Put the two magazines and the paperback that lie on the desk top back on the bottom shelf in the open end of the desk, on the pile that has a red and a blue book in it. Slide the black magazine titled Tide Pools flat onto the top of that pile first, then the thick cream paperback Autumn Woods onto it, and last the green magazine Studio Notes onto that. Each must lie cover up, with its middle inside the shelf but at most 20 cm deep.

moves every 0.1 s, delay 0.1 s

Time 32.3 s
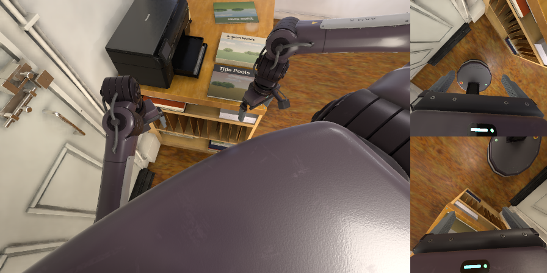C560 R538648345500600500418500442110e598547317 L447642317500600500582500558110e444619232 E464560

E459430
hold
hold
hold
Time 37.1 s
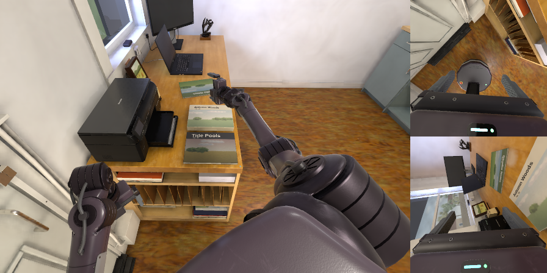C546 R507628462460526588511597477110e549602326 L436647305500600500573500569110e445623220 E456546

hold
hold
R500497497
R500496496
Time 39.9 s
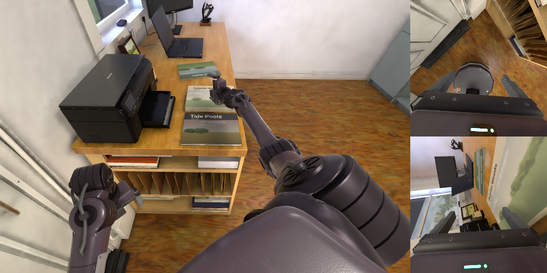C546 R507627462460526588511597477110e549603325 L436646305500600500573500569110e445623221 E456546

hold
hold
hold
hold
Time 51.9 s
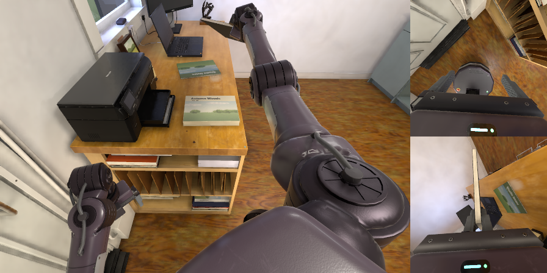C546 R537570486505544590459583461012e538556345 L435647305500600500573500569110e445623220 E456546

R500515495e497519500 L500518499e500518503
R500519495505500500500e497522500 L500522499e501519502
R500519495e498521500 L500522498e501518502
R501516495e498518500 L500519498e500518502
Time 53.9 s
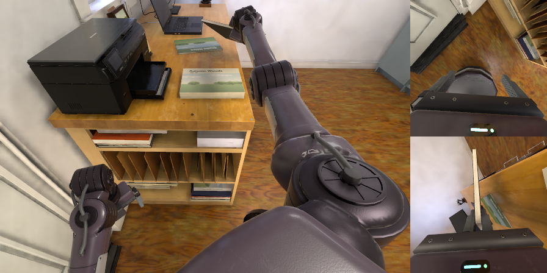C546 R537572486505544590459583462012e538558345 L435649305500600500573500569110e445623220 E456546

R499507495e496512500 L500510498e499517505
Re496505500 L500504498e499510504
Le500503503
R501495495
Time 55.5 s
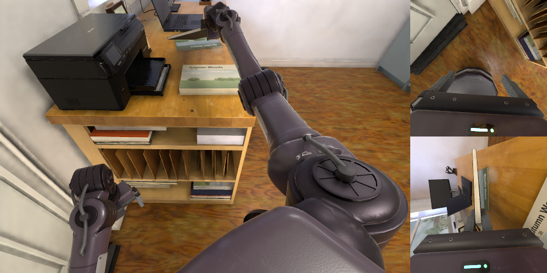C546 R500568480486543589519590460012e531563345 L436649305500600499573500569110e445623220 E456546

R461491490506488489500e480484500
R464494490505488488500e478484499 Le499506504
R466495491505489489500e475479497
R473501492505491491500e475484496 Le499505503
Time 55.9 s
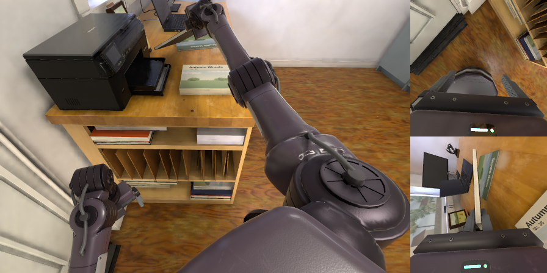C546 R481564477478545586545583468012e523551345 L436645305500600500573500569110e445622221 E456546

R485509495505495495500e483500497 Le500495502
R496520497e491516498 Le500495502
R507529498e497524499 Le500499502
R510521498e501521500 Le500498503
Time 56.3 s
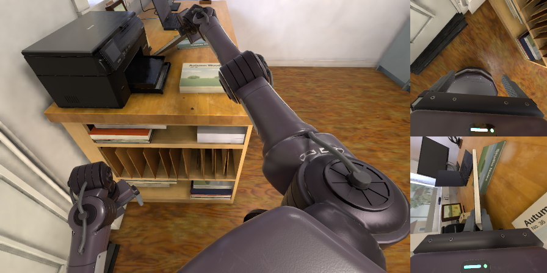C546 R479573478476544587548583471012e521556345 L436646305500600500573500569110e445623221 E456546

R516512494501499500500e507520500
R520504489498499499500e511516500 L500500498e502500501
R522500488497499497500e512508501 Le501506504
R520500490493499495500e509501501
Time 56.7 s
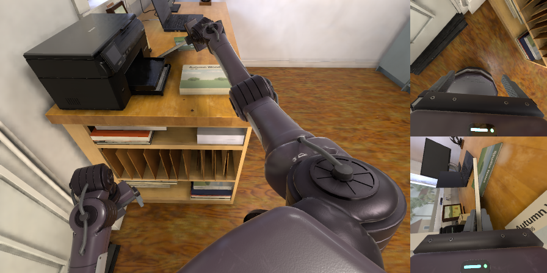C546 R486576477474543587549583473012e529567345 L436647305500600500573500569110e445623221 E456546

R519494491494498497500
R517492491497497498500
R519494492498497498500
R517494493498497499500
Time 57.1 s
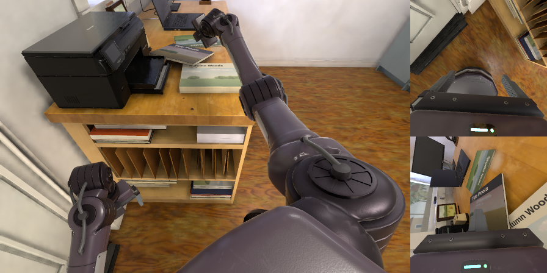C546 R495574474473549583553580470000e535567345 L436647305500600500573500569110e445623221 E456546

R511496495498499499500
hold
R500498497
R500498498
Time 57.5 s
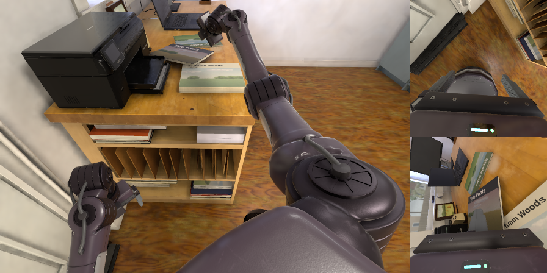C546 R497573473473551582554579469000e536566345 L436647305500600500573500569110e445623221 E456546

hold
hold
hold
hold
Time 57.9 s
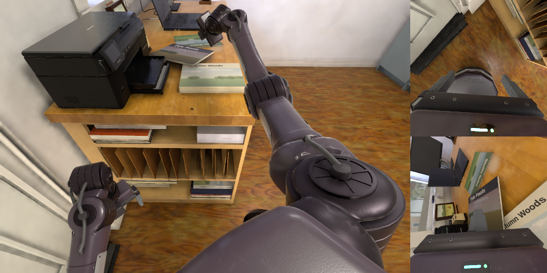C546 R497573473473551582554579469000e536566345 L436647305500600500573500569110e445623221 E456546

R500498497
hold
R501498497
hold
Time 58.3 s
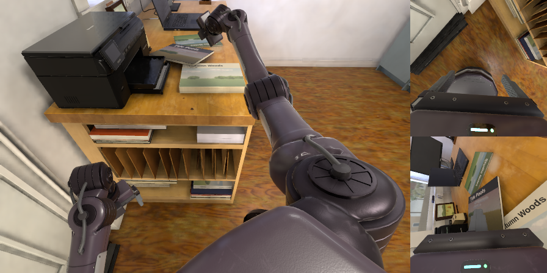C546 R497573473473551582554579469000e536566345 L436647305500600500573500569110e445623221 E456546

hold
hold
R488501500503502507540
R476504502506505514540
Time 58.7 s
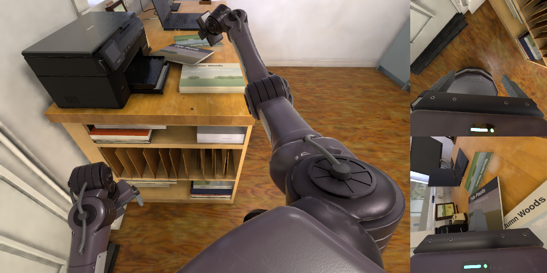C546 R495573473472548583550581470000e536568345 L435647305500600500573500569110e445623221 E456546

R471507502507506516540
R471505502507506516540
R472505502507506516540
R473505502507506516540
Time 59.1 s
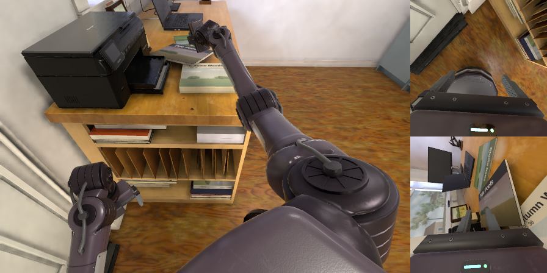C546 R483576476470532590526593476047e530576343 L436647305500600500573500569110e445623221 E456546

R474505502507506515540
R475504501507505514540
R485502499505503509535
R496500498
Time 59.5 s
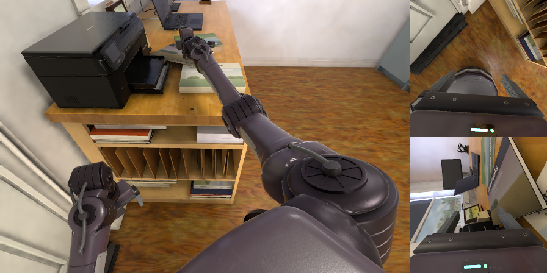C546 R473579477471518594506598483104e522578341 L436647305500600500573500569110e446623221 E456546

hold
hold
R500506498
R500514498
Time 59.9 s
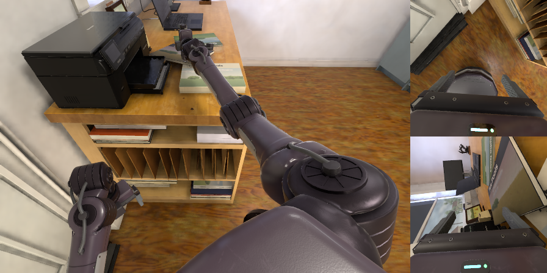C546 R473580477471517594505599484110e522578341 L436647305500600500573500569110e445623221 E456546

R500518497
R503516497
R516510496499500500500
R532511496497500499500
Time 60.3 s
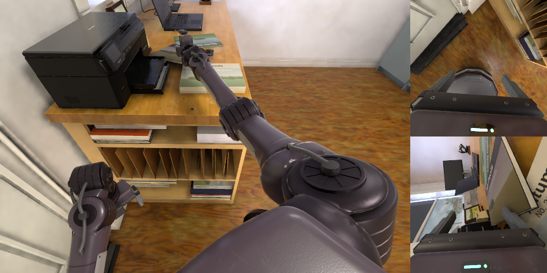C546 R475584477471516594504599485109e524581341 L436647306500600500573500569110e446623222 E456546

R542511497
R543511498497499498500
R541511497497499498500e524510496
R540511497497499498500e521509496
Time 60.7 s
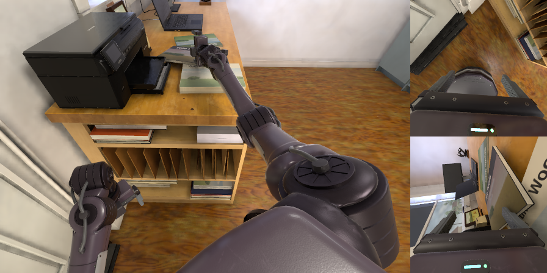C546 R492584476470518594505598482108e536587339 L436647306500600500573500569110e445623222 E456546

R539511497e522507496
R540511497497500498500e524504497
R538511494497499498500e524504495
R537510490
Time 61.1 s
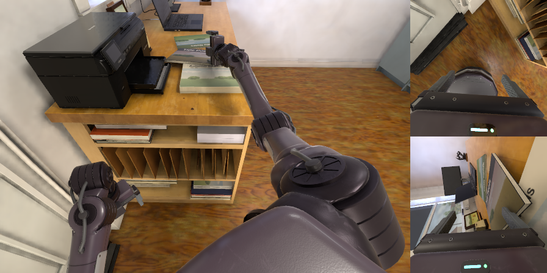C546 R508584475469520593505598481108e546589337 L436647306500600500573500569110e446623222 E456546

R535510482497498498500
R531509474497496497500
R526509468498495497500
R521511467498495497500
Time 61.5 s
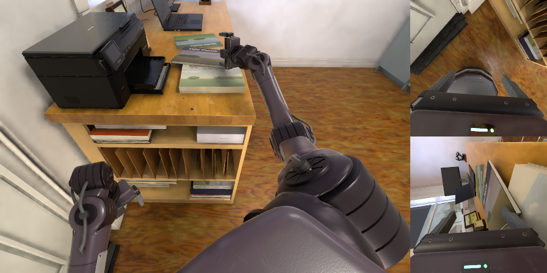C546 R521585465465522591507598480109e559594330 L436647306500600500573500569110e445623222 E456546

R519509467497495498500
R518509468497495498500
R520509466497495498500e518512479
R522509465497495498500
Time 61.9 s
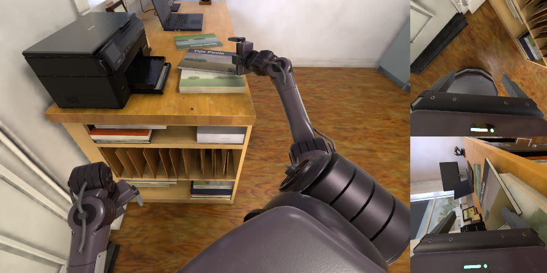C546 R529585451459522588510598480109e569599321 L435647306500600500573500569110e445623222 E456546

R522509466496495498500
R520509469496496498500
R516509474497497498500
R512507481498497499500
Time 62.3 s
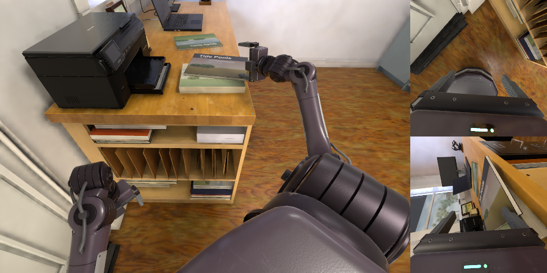C546 R538585438454524586511597479109e575603312 L435647306500600500573500569110e445623222 E456546

R508495488
R507483491498499499500
R518482486501497500500
R529491476504495502500
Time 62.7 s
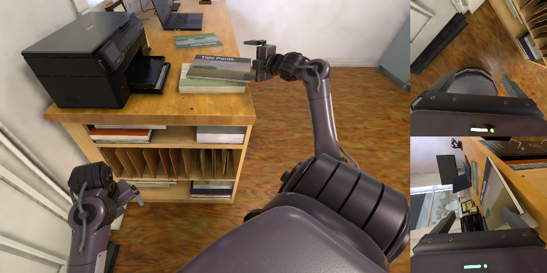C546 R543580433451524584512597480110e578601310 L435646306500600500573500569110e445623221 E456546

R536499472505494503500
R536502473505494503460
R533506475505494503460e503506486
R528511478505495504460
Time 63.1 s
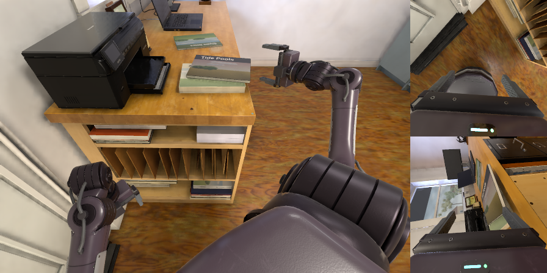C546 R558581421443515581509599488110e580605302 L435647306500600500573500569110e445623221 E456546

R517522485505496504500
R506533492506498504460
R500540497507499505460
R497540498506500505467
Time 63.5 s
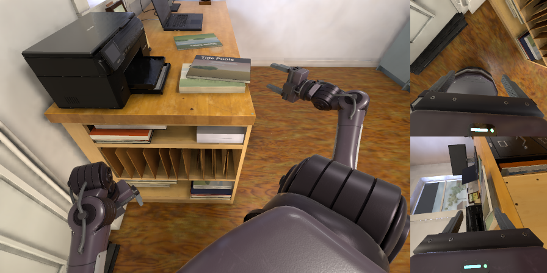C546 R562595417439504579502600497063e576611296 L435647306500600500573500569110e445623222 E456546

R497524499
R499507499501500501500
hold
hold
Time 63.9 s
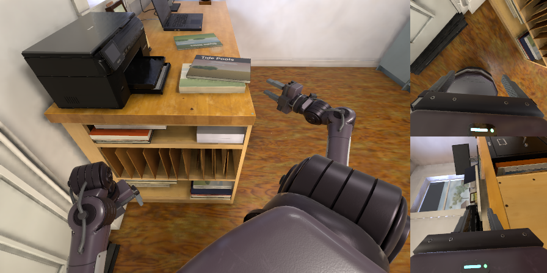C546 R562602417439500579500600500040e575613295 L435647306500600500573500569110e445623221 E456546

hold
hold
hold
hold
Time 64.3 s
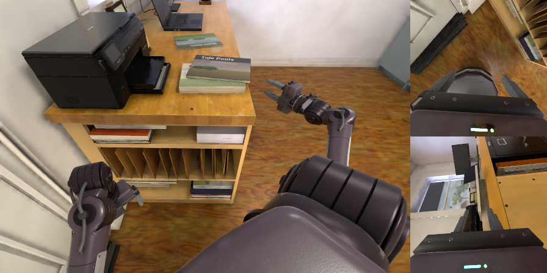C546 R562602417439500579500600500040e575613295 L435647306500600500573500569110e445623221 E456546

hold
hold
R488499507500494500490
R476499515500488500500
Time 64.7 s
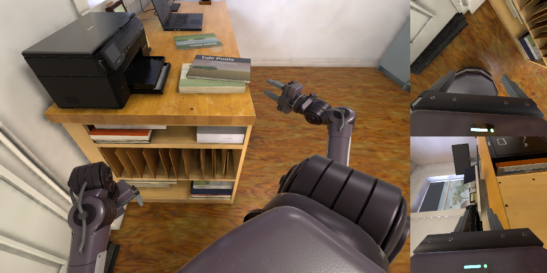C546 R559602419436500577500600500040e575611297 L435647306500600500573500569110e445623222 E456546

R474499517501487500500
R477499515500489500500
R481498513500494500500e498484525
R484498511500497499500e494491518
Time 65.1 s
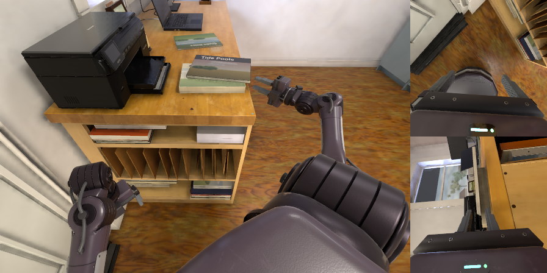C546 R549602426425500566500600500030e577602309 L435647306500600500573500569110e445623221 E456546

R485499510
R487499509500500500500
R492499505
R497498501
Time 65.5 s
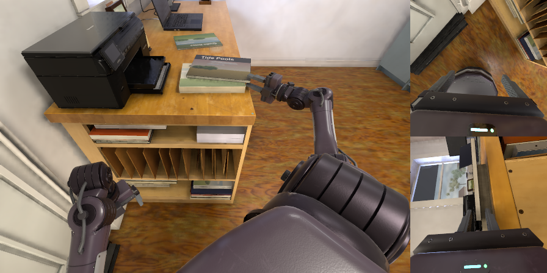C546 R544602431424500565500600500030e575601313 L435646305500600500573500569110e445623221 E456546

hold
R500499498500500500470
hold
hold
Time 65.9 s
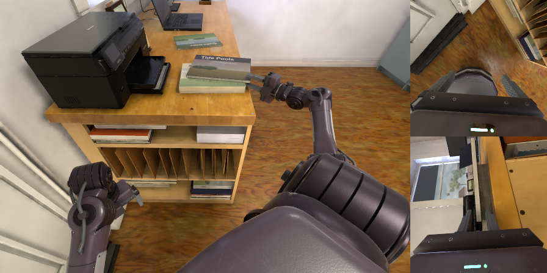C546 R544602431424500565500600500030e575601313 L435646305500600500573500569110e445623221 E456546

hold
hold
hold
hold
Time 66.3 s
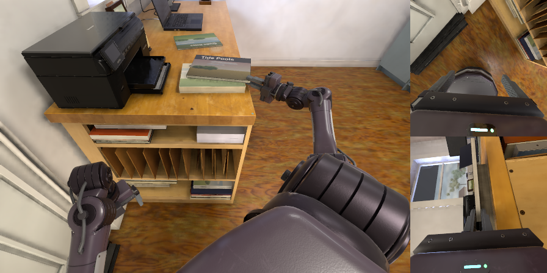C546 R544602431424500565500600500012e575601313 L435646305500600500573500569110e445623221 E456546

hold
R510499498500497500500
R520499497500494500500
R526499496500493500500
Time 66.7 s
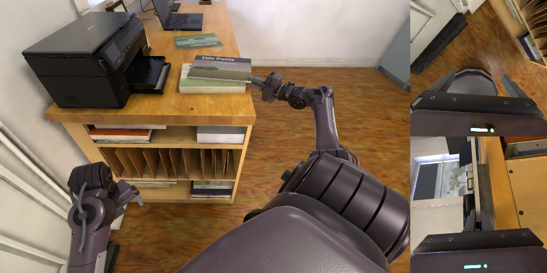C546 R548602430420500561500600500012e579594317 L435647306500600500573500569110e445623221 E456546

R525498497500495500516
R517498498
R508498500
hold
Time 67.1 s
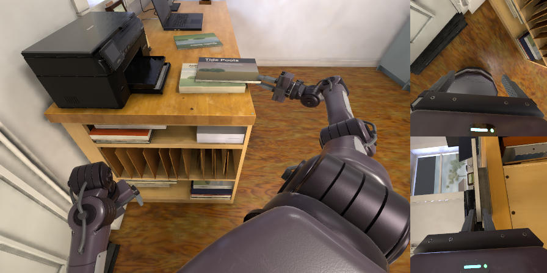C546 R555602429417499556499600500028e582582323 L435646305500600500573500569110e445623221 E456546

R499498499
hold
hold
hold
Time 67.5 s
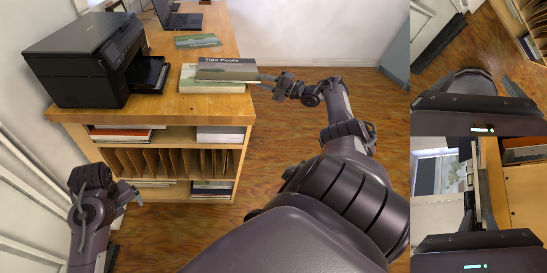C546 R555602430418500557500600500028e582582322 L435646305500600500573500569110e445623221 E456546

hold
hold
R498498497
hold
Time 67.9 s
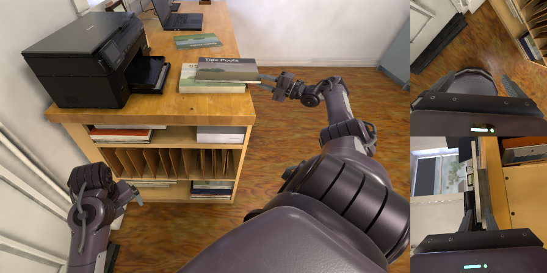C546 R555601430418500557500600500028e582582322 L435646305500600500573500569110e445623221 E456546

hold
hold
R491499500500505500500e495525488
R487499502500510499500e489546477
